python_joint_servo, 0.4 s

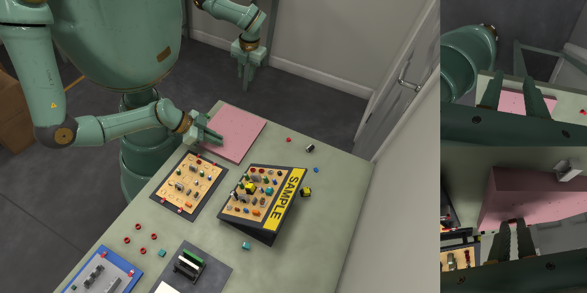R joints 14 26 -76 94 -25 -48 87, 340 -17 832, 70 40 -58, -50 87 0, 11. L joints 0 28 -21 119 73 -131 -11, 301 240 907, 0 0 -100, 100 0 0, 30. Torso joints 471. Base. Camera 650 -555 1585, -30 54 -79, 86 51 1
right.servo_j([0.240, 0.447, -1.329, 1.644, -0.430, -0.836, 1.518])
right.gripper.move(0.011)
left.servo_j([-0.005, 0.480, -0.363, 2.073, 1.279, -2.292, -0.197])
left.gripper.move(0.030)
torso.move(0.471)
base.move(0.000, 0.000, 0.000)

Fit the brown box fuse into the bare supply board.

right.servo_j([0.222, 0.440, -1.280, 1.716, -0.273, -0.921, 1.501])
right.gripper.move(0.009)
